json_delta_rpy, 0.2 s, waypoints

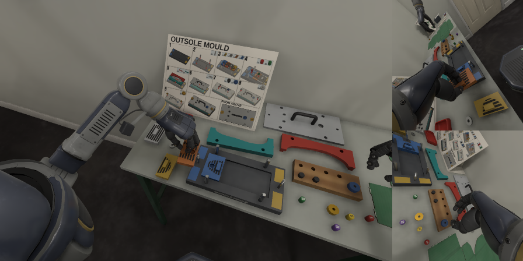R 490 -338 162, 0 0 -100, 70 71 0, 24, tips 15 27 124, 24 66 126, 6 66 125, -10 40 66, -21 39 59. L 413 179 116, 5 -6 -100, -5 100 -6, 7, tips 16 -37 123, 22 -59 125, 6 -59 124, -10 -43 56, -22 -42 51. Base. Camera 106 26 607, 60 22 -77, 34 -94 0

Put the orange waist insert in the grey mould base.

{"right": {"position": {"x": -0.1, "y": -0.1, "z": -0.1}, "thumb": {"thumb_x": 0.0, "thumb_y": 0.1, "thumb_z": 0.0}, "index": {"index_x": 0.0, "index_y": -0.1, "index_z": 0.0}, "middle": {"middle_x": 0.0, "middle_y": 0.1, "middle_z": 0.0}, "ring": {"ring_x": 0.0, "ring_y": 0.1, "ring_z": -0.5}, "little": {"little_x": 0.2, "little_y": 0.1, "little_z": 0.0}}, "left": {"position": {"x": 5.9, "y": -52.3, "z": 0.2}, "rotation": {"roll": -0.1, "pitch": -1.0, "yaw": -1.0}, "grip": 0.00, "thumb": {"thumb_x": 2.1, "thumb_y": -21.3, "thumb_z": -9.1}, "index": {"index_x": -0.6, "index_y": 12.0, "index_z": -4.4}, "middle": {"middle_x": -0.3, "middle_y": 10.6, "middle_z": -5.5}, "ring": {"ring_x": -0.1, "ring_y": 0.5, "ring_z": 0.5}, "little": {"little_x": 0.6, "little_y": 0.8, "little_z": 0.8}}}
